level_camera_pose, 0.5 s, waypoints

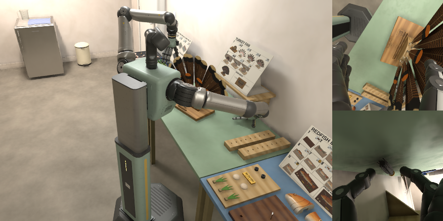R 605 1093 1624, -18 64 75, -98 -10 -14, 42, tips 0 -31 145, 23 101 130, 0 29 147, -23 102 129. L 47 703 1760, 0 100 0, 57 0 82, 126, tips 0 76 145, 23 -74 147, 0 -74 147, -23 -74 147. Base. Camera 1120, 1 54 84, 100 -1 0
R651773656482564575402490486042t500500500i500500500m500500500r500500500 L512676690500600500557500582126t500500500i500500500m500500500r500500500 B500500500

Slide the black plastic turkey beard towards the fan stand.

R650775664482564575402490486040t500502500i500502498m500498500 L512676690500600499557500582126
